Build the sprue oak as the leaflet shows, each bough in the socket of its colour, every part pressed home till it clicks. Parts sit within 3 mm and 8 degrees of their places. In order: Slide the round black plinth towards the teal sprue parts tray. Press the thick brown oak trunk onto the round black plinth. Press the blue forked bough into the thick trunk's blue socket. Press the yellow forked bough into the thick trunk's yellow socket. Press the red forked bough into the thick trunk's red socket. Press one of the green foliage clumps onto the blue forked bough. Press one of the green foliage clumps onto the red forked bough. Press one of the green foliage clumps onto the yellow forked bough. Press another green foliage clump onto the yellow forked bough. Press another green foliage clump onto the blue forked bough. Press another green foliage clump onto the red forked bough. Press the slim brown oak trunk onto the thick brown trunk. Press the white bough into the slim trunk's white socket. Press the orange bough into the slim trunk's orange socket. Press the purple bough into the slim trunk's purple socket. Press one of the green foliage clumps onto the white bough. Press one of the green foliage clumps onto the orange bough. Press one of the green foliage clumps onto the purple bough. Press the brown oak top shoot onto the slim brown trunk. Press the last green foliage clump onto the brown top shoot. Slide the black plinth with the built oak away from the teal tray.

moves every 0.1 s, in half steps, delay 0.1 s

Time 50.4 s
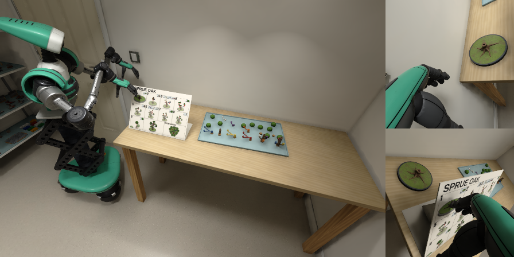C539 R394650518500600500595500530096t515488623i521606624m504606625r487607622l472604602e365637432 L380653591500600500405500470096t515512623i521394624m504394625r487393622l472396602e309665620

hold
Lm500502500
Li498500500m500519499r500511501l500502501
Li496500500m500544485r500542494l502524507
Li495500500m502554462r502563467l506554496
Lm502539457r503549448l507560468
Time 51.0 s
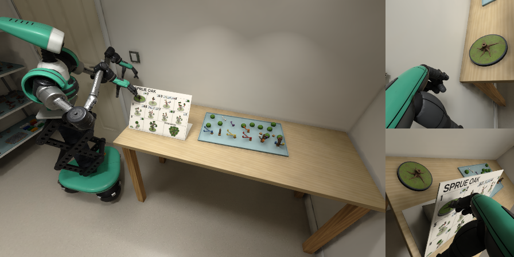C539 R394650518500600500595500530096t515488623i521606624m504606625r487607622l472604602e365637432 L380653591500600500405500470085t515512623i518395624m504430616r487425619l473413608e309665620

Li498500500m502516471l505536455
Ll501509466
Lm500501494l500499485
Li500501500m500500495r500499495l500499494
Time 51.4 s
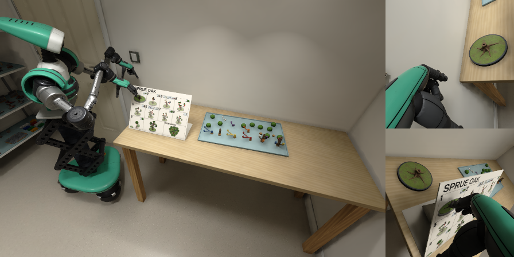C539 R394650518500600500595500530096t515488623i521606624m504606625r487607622l472604602e365637432 L380653591500600500405500470072t515512623i515395624m506457579r490461571l479462563e309665620

L520508494500506500500t500494502i500506502e502490510
L553524485500514500500t500489501i500511501e508482511
L586540477500524500500t500489501i500515501e521486497
L608550467500534500500t500489500i500511500
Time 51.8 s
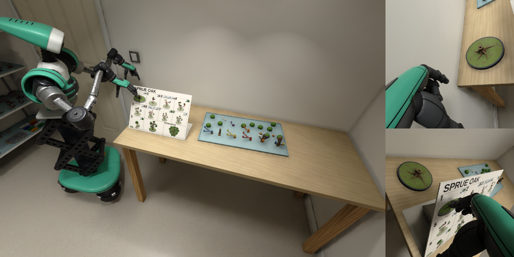C539 R394650518500600500595500530096t515488623i521606624m504606625r487607622l472604602e365637432 L386656589499600500403500476058t515504625i515405626m506457574r490460566l479461559e310663621

L622554462499538497500t500489500i500510500
L626554462499540497500t500489500i500511500
L625554464499542497500t500489500i500511500
L623554465499542497500t500490500i500504500
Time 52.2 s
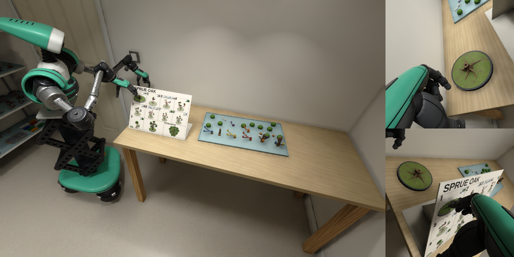C539 R394650518500600500595500530096t515488623i521606624m504606625r487607622l472604602e365637432 L414668581498600500400498507035t515489625i515421626m506457574r490460566l479461559e322659612

L618552465500540496500t500497500i500501500
L609548465500534496500t500494499i500510498m500500499r500500499l500500499
L599540469500530496500t500499500i500504500m500500501r499500500l501500500
L583534475500524496500t500496500i500504500m500500501r499500500
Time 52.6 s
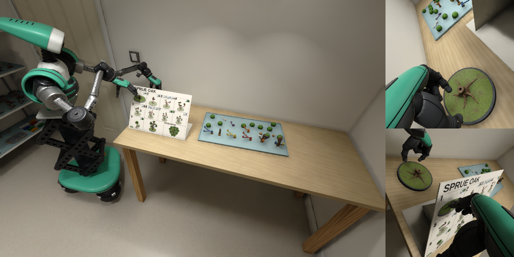C539 R394650518500600500595500530096t515488623i521606624m504606625r487607622l472604602e365637432 L434678575498600500405498530025t515482624i515428625m506457574r490460566l479461559e332652603

L560524482500516496500t501485497i502513497m500500498r500500498l500500499
L531512490500508496500t500499500i500498500m500499500r501500500l500500501
Li499494501l500500501
Lm500500501r500500501
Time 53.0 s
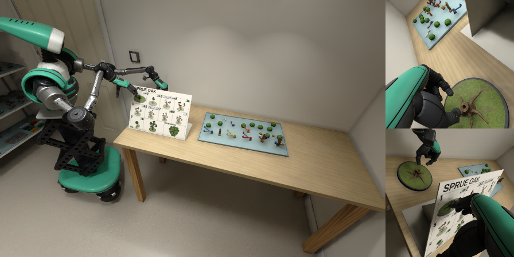C539 R394650518500600500595500530096t515488623i521606624m504606625r487607622l472604602e365637432 L445682572500600500408500539021t515478624i516428625m506456574r490460566l479461560e340641592

hold
L499500502
L498500504 B500500499
L496500509500498500500 B500499497
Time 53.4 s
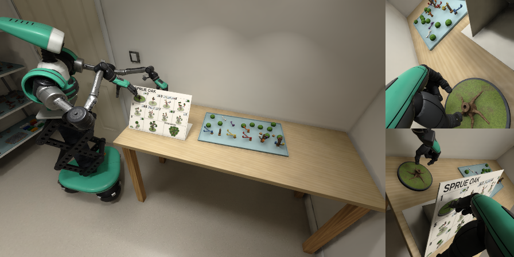C539 R394650518500600500595500530096t515488623i521606624m504606625r487607622l472604602e365637432 L444682572500600500408500539024t515480624i515426626m506456574r490460566l479461560e340641592

L496500514 B500499496
L494500517500498500500 B500498494
L493498521500498500500 B500498492
L490498526500496500500 B501497491
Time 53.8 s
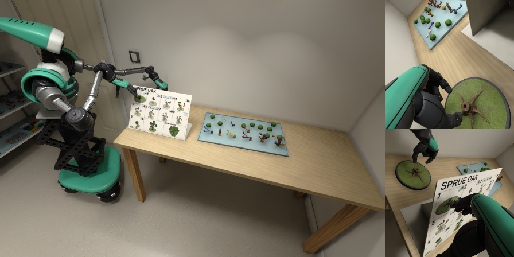C539 R394650516500600500596500528096t515488623i521606624m504606625r487607622l472604602e364637431 L444682572500600500408500539024t515481624i515426626m506456574r490460566l479461560e340643593

L489498530500494500500 B501497490
L486500536499494502500 B501496488
L487500540499494502500 B500496486
R498498499 L484500543500494500500 B500495485
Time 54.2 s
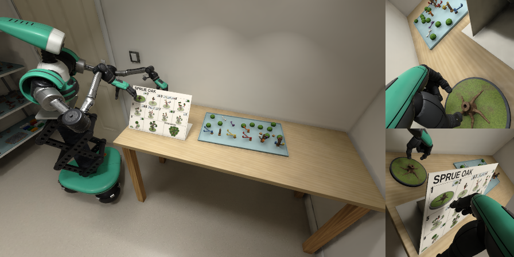C539 R395650510500600500597500525096t515488623i521606624m504606625r487607622l472604602e361637426 L445682573500600500408500539024t515481624i515426626m506456574r490460566l479461560e341646594

L481500546500494500500 B500495484
L479498552500494500500 B501495482
L481500555500492500500 B501495481
L480500559500492500500 B501494480
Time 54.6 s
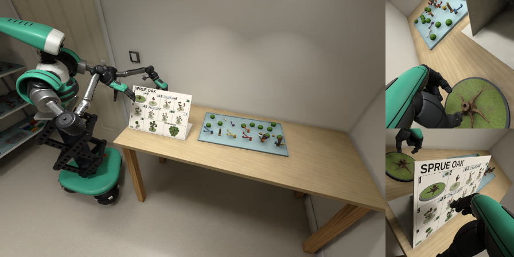C539 R395650503500600500598500521096t515488623i521606624m504606625r487607622l472604602e358637421 L444682572500600500408501539024t515481624i515426626m506456574r490460566l479461560e341649596

L479500560500492500500 B500494479
L478498560500492500500 B501493478
L475500564499490502500 B501493477
L475498568499490502500 B501493477
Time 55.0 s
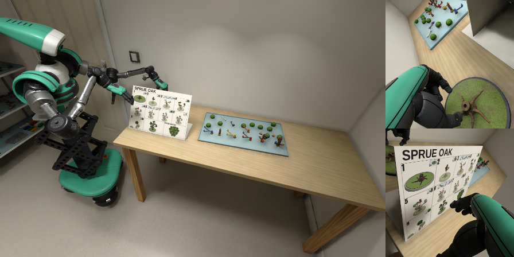C539 R394650494500600500599500515096t515488623i521606624m504606625r487607622l472604602e353637414 L444682573501600500408501539024t515481624i515426626m506456574r490460566l479461560e342652597

L474502569500490500500 B500493476
L472498573500490500500e469506547 B501492475
L472500571502490500500 B501492474
L473498572500490500500 B501493474
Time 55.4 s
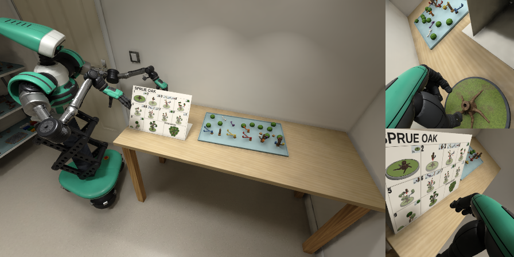C539 R393650483500600500600500508096t515488623i521606624m504606625r487607622l472604602e347637407 L444682573501600500408501539024t515481624i515426626m506456574r490460566l479461560e343655599

L472502574500490502500 B500493474
L473500576500490502500 B501492474
L473498576500490500500 B501492474
L473498573500490500500 B501492474
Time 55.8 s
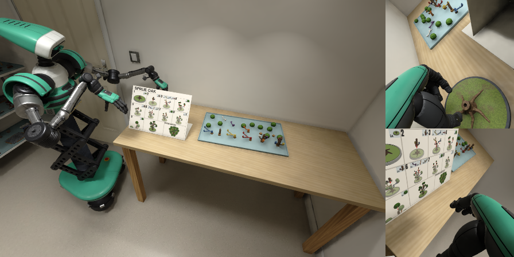C539 R391650470500600500600500499096t515488623i521606624m504606625r487607622l472604602e337637397 L444682573501600500408501539024t515481624i515426626m506456574r490460566l479461560e344656600

L472500573500490500500 B500492474
L471500573500490502500 B501492475
L473500572500490502500 B501493475
L474500572500490500500 B501493475
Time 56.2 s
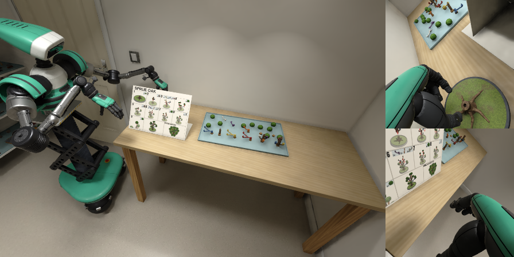C539 R389650460500600500600500493096t515488623i521606624m504606625r487607622l472604602e331637392 L444682573500600500408500539024t515481624i515426626m506456574r490460566l479461560e344657600

L474500571500490500500 B501493475
L473498569500490500500 B501493477
L476500563500492502500 B500493477
L478500562502492500500 B500493478
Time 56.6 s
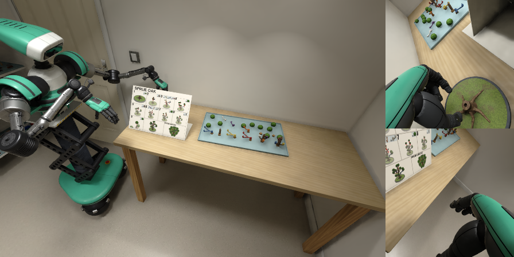C539 R386650450500600500599500486096t515488623i521606624m504606625r487607622l472604602e323637386 L444682573500600499408501538024t515481624i515426626m506456574r490460566l479461560e344656601

L476498560500492500500 B501493479
L477498559500492500500 B501494480
L482500555500492502500 B501495481
L483500551500492500500 B501495482
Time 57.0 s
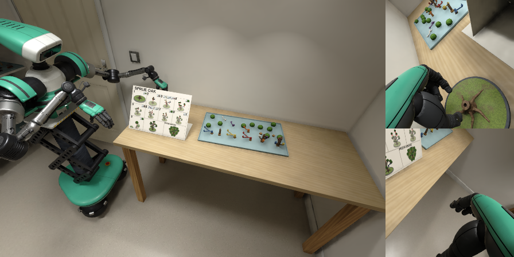C539 R382650441500600500598500480096t515488623i521606624m504606625r487607622l472604602e316637380 L444682573501600500408501539024t515481624i515426626m506456574r490460566l479461560e343655601

L483500547500492500500 B501495484
L483500541 B500495485
L485498537500496500500 B500496486
L486500536500494500500 B500496487
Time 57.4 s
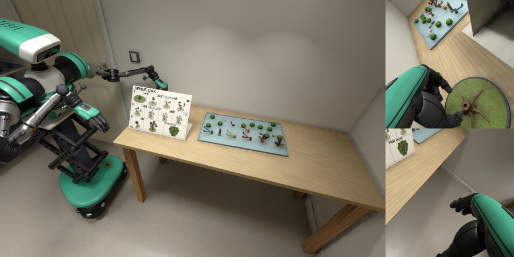C539 R379650434500600500597500475096t515488623i521606624m504606625r487607622l472604602e309637376 L444682573500600500408501539024t515481624i515426626m506456574r490460566l479461560e343653601

L489500531 B500497489
L491500527500496502500 B500497491
L493498523 B501498492
L492500517500498500500 B501498493
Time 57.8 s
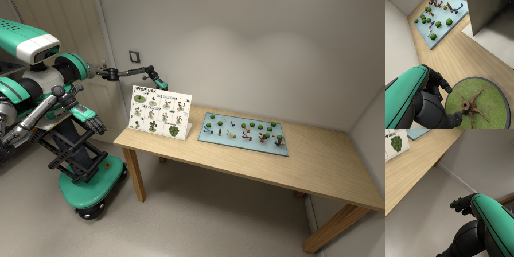C539 R377650430500600500596500472096t515488623i521606624m504606625r487607622l472604602e305637374 L444682573500600500408500539024t515481624i515426626m506456574r490460566l479461560e343652600

L496500513500498500500 B500499495
L497500508
hold
L500500500 B500500499
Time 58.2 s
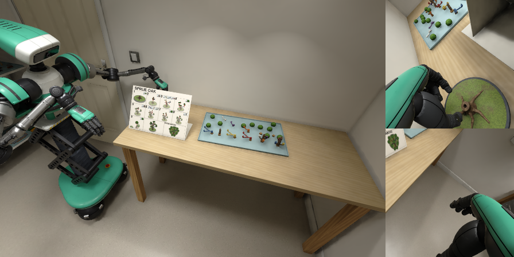C539 R376650429500600500596500472096t515488623i521606624m504606625r487607622l472604602e304637374 L444682573500600500408500539024t515481624i515426626m506456574r490460566l479461560e343652600

L500500500 B500500498
L496500503 B500500496
L493500509502498500500 B500501495
L490500514500496500500 B500502493
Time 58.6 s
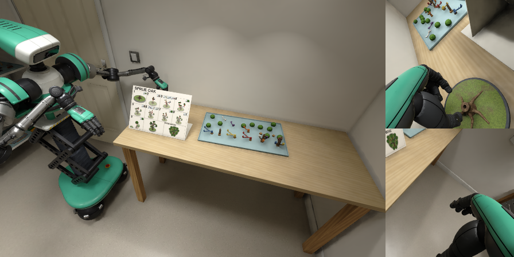C539 R376650428500600500596500471096t515488623i521606624m504606625r487607622l472604602e303637374 L444682572500600500408500539024t515481624i515426626m506456574r490460566l479461560e343652600

L488498516500496500500 B500502492
L487500518500496500500e482490515 B500502490
L485500521500496500500 B500503488
L484498525500494500500 B500503486
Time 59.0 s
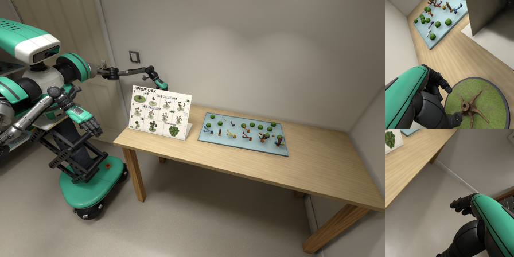C539 R374650426500600500595500468096t515488623i521606624m504606625r487607622l472604602e300636374 L444682572500600500408500539024t515481624i515426626m506456574r490460566l479461560e343650602

L481500528500494500500 B500503485
L480500531500494500500 B500503485
L478500531500494500500 B500504483
L479498533500492500500 B500504482
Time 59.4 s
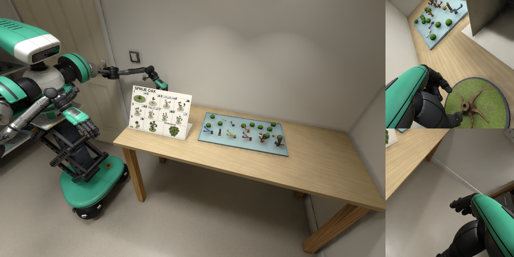C539 R372650424500600500593500464096t515488623i521606624m504606625r487607622l472604602e296636375 L444682573501600500408501539024t515481624i515426626m506456574r490460566l479461560e343650603

L475500535500492502500 B500505480
L474500537500492502500 B500505480
L473500540500492500500 B500505478
L472500541500490500500 B500505478
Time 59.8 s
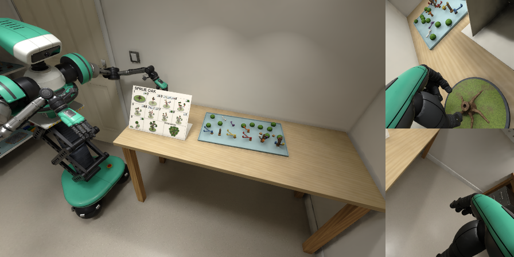C539 R368650421500600500591500459096t515488623i521606624m504606625r487607622l472604602e290636376 L444682573500600500408500539025t515481624i515426626m506456574r490460566l479461560e343652604

L471500542501490502500 B500505476
L470500543501490502500 B500506476
L468500544500490500500 B500506475
L469500545500490500500 B500506475
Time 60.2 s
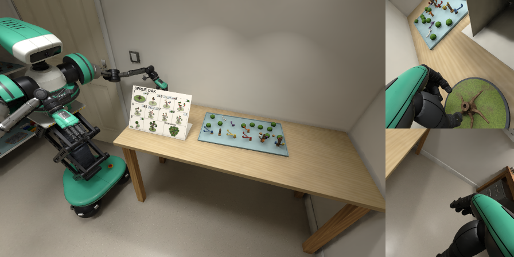C539 R363650417500600500588500452096t515488623i521606624m504606625r487607622l472604602e281636378 L444682572501600499408501539025t515481624i515426626m506456574r490460566l479461560e344656603

L469500548501490502500 B500505475
L467498547503490501500 B500506474
L466500549501490502500 B500506474
L468500547500490500500 B500506474
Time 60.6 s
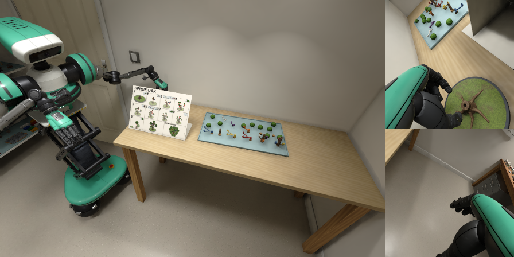C539 R357650413500600500584500446096t515488623i521606624m504606625r487607622l472604602e273636381 L444682573501600500408501539025t515481624i515426626m506456574r490460566l479461560e345660601

L469500547500490500500 B500506474
L467498547501490502500 B500506474
L468500548501490502500 B500506474
L468500546501490502500e463506506 B500506475
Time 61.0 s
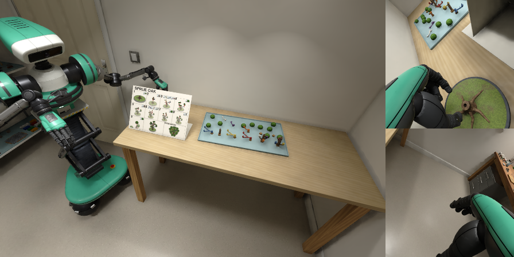C539 R352650411500600500580500441096t515488623i521606624m504606625r487607622l472604602e267636383 L444682573500600500408500539025t515481624i515426626m506456574r490460566l479461560e345662599

L470500544500490500500 B500506475
L470500545500490500500 B500505475
L470500544500490500500 B500505476
L470498542501490502500 B500505477
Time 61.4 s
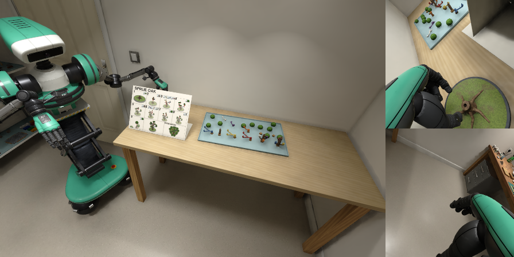C539 R346650407500600500575500434096t515488623i521606624m504606625r487607622l472604602e258636387 L444682573501600499408501539025t515481624i515426626m506456574r490460566l479461560e346665597

L471498540501492502500 B500505478
L474500540500492500500 B500505478
L475500537500492500500 B500505479
L476500535500492500500 B500505480
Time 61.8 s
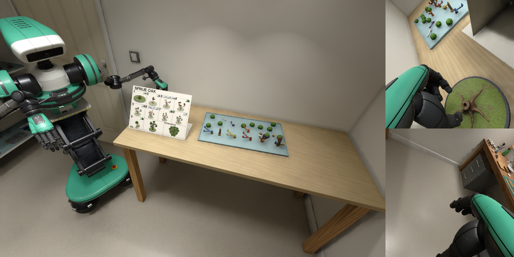C539 R341650406500600500571500430096t515488623i521606624m504606625r487607622l472604602e252636391 L444682573501600500408501539025t515481624i515426626m506456574r490460566l479461560e346666595

L478500534501492502500 B500504482
L480500530501494502500 B500504483
L481498528500494500500 B500503485
L482498525500494500500 B500503486
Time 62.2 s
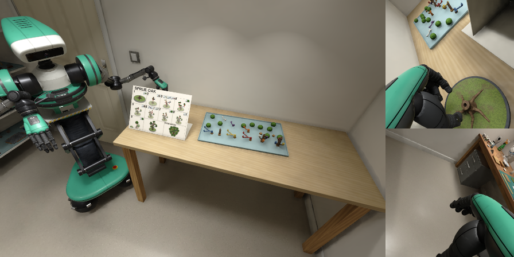C539 R337650404500600500568500426096t515488623i521606624m504606625r487607622l472604602e247636394 L444682573500600500408500539025t515481624i515426626m506456574r490460566l479461560e347667593

L483500524500494500500 B500503487
L485500520 B500503488
L489502518500496500500 B500502490
L492500515 B500502492
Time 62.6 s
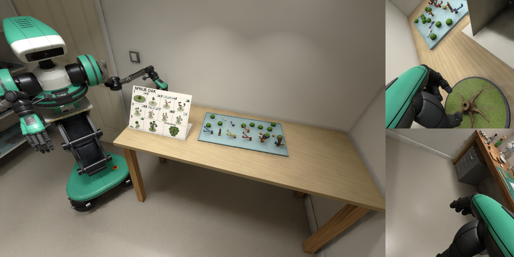C539 R334650403500600500565500424096t515488623i521606624m504606625r487607622l472604602e244636396 L444682573500600500408500539025t515481624i515426626m506456574r490460566l479461560e347668592

L492498512 B500502493
L492500509500498500500 B500501495
L497500506 B500500497
L497498503
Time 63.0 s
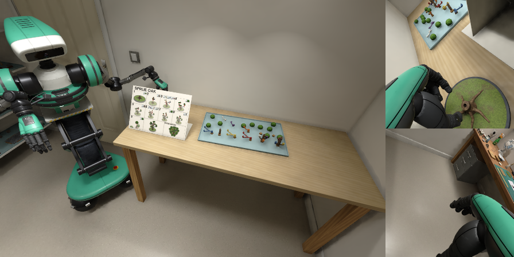C539 R333650403500600500564500423096t515488623i521606624m504606625r487607622l472604602e243636397 L444682573501600500408501539025t515481624i515426626m506456574r490460566l479461560e347668591

hold
hold
hold
L503526500500510500500
L506552500500518500500
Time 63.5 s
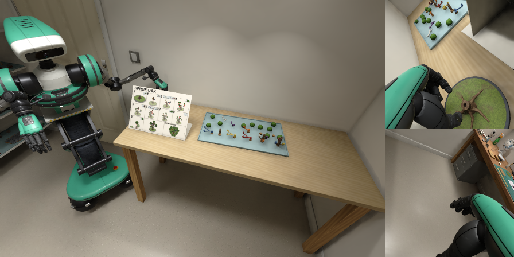C539 R333650403500600500564500423096t515488623i521606624m504606625r487607622l472604602e242636397 L444682573501600500408501539025t515481624i515426626m506456574r490460566l479461560e346668591

L506564500500516500500
L503558500500510500500
L500546500
L500532500500502500500
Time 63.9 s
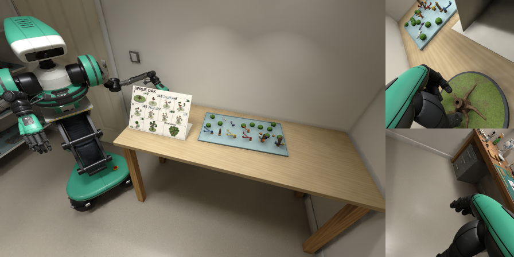C539 R333650403500600500564500423096t515488623i521606624m504606625r487607622l472604602e242636397 L445693573500600500412500548025t515481624i515426626m506456574r490460566l479461560e345669590

L500516500
hold
hold
hold
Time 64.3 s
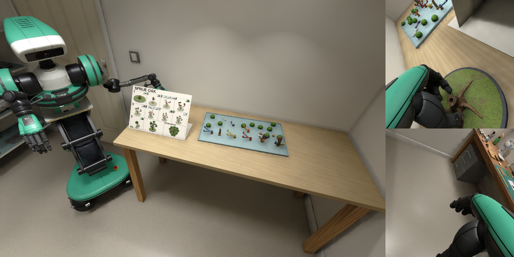C539 R333650403500600500564500423096t515488623i521606624m504606625r487607622l472604602e243636397 L445697573500600500413500549025t515481624i515426626m506456574r490460566l479461560e344670589

L499498499t500494500i500506500
L497498497
Lt500494500i500506500
Lt500495500i500506500
L500498500t500496500i500506500
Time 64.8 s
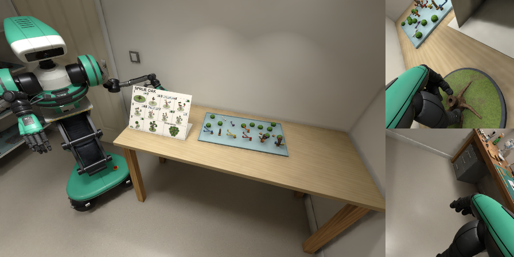C539 R333650403500600500564500423096t515488623i521606624m504606625r487607622l472604602e243636397 L445697573500600500413500549014t515473624i515433626m506457574r490460566l479461560e344670589

Lt500496500i500506500
Lt499496500i500506500
Lt500496500i500502500
Lt500495500i500501499
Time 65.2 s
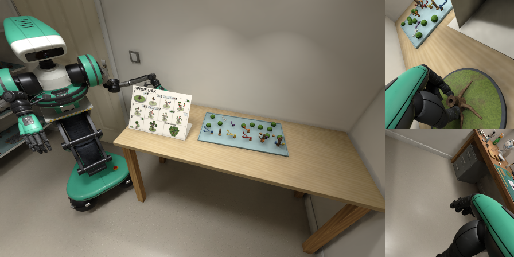C539 R333650403500600500564500423096t515488623i521606624m504606625r487607622l472604602e242636397 L445697572500600500413500549007t515469625i515437626m506456574r490460566l479461560e344670589

Lt500495499i501509498l500500499
Lt501487496i503518495m500500497r500499498l500500498
Lt502479492i504525491r500500497l501500497
Lt502478491i504525489m500500497r500500497
Lm500500497r500500497l501499497
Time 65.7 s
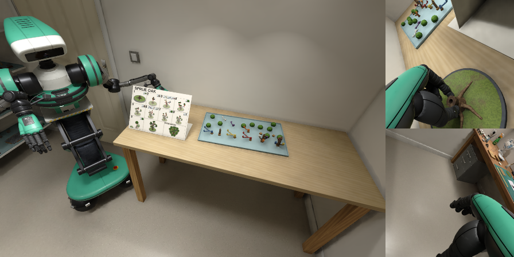C539 R333650403500600500564500423096t515488623i521606624m504606625r487607622l472604602e242636397 L445697572500600500413500549005t515468624i515439626m506456571r490460564l479461557e344670589

Li503524490m500500497r500500497
L500496500t503478492m500500497r500500497l500500498
L501492501t507480493i497518492m500500497r500500497l500500498
L501490501t503486495i502512495m500500497l500500498
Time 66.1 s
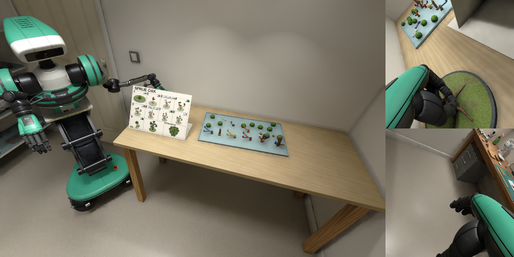C539 R333650403500600500564500423096t515488623i521606624m504606625r487607622l472604602e242636397 L444697572500600500413500549000t514460622i517451622m506456567r490460560l479460554e344670589

L501490501t504485494i503513494m500500497r500499497l500499498
L500502500t501507502i499496503m500500508r500500507l500501506
Li499496503
Li500498502
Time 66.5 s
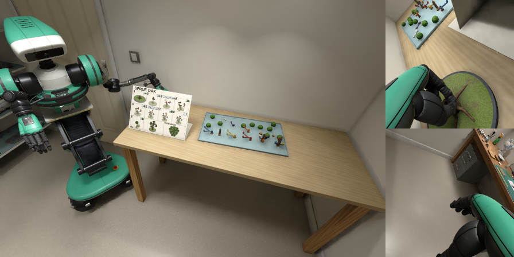C539 R333650403500600500564500423096t515488623i521606624m504606625r487607622l472604602e243636397 L444696573500600500413500549000t514463623i517449624m506457570r491460562l479461556e344670589

Lt501495500i500503499
Lt502484496i502512495m500500498r500499498l500499498
L500496500t502484495i502512494m500500497r500500498l501500498
L500484500t501494497i501503497m500500498
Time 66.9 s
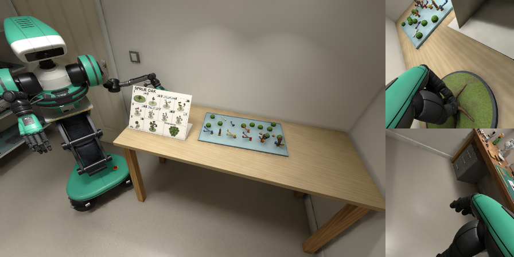C539 R333650403500600500564500423096t515488623i521606624m504606625r487607622l472604602e243636397 L445697573500600500413500549000t515461623i517451624m506456573r490459564l478461558e344670589

L501474501t500504500i499492500m500500501r500500501l500500501
L504470504500498500500t500510501i498486501m500500503r500500502l500500502
L508474509500496500500t500510502m500500502
L511482512500494500500i499492501m500500501
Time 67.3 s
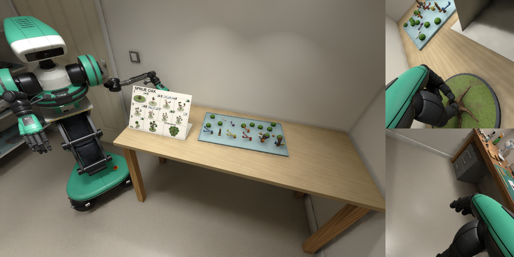C539 R333650403500600500564500423096t515488623i521606624m504606625r487607622l472604602e243636397 L445692573500600500412500548003t515467624i516440624m506456574r490460565l479461559e346669590

L512490513
hold
L503498503
hold
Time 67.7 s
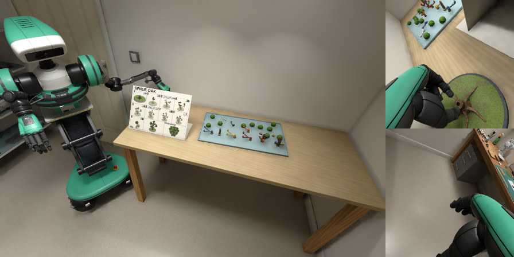C539 R333650403500600500564500423096t515488623i521606624m504606625r487607622l472604602e243636397 L447690575500600500411500546010t515471625i515436625m506456574r490460566l479461559e348668591

hold
Li500499501
Lt500506501i500491502m499500506
Lt500520502i501480502m499495524
Lt500531500i503471500m498471544
Lt500531498i505470497m497449541
Lt500522497i506480497m499450524
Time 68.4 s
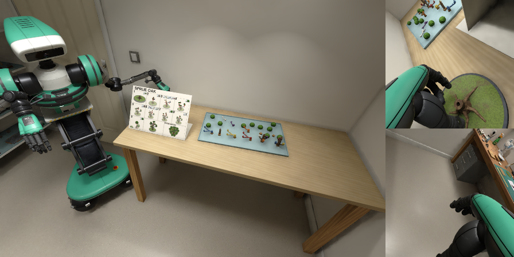C539 R333650403500600500564500423096t515488623i521606624m504606625r487607622l472604602e243636397 L447690575500600500411500546069t515501626i518405626m503429620r490460566l479461559e348668591

Lt500512497i505490498m503469505
Lm503484500
hold
hold
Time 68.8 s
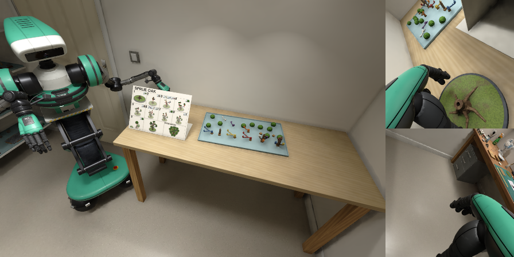C539 R333650403500600500564500423096t515488623i521606624m504606625r487607622l472604602e243636397 L447690575500600500411500546096t515512623i523394624m506395626r490460566l479461559e348668591

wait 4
L500508500t500490502i500507501m500504500
L500518500t500485502i500512501m500509500
L500524500t500484501i501514500m500511499
L500524500t500488500i501511500m500511500
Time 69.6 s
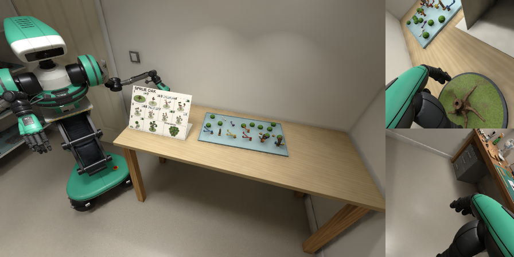C539 R333650403500600500564500423096t515488623i521606624m504606625r487607622l472604602e243636397 L447692575500600500411500546089t515504624i523402626m506398626r490460566l479461559e347669590

L500522500t500489500i500512500m500512500
L499518501t500487500i500513500m500512500
L499512501t500493500i500512500m500512500
L500508500t500497500i500505500m500512500
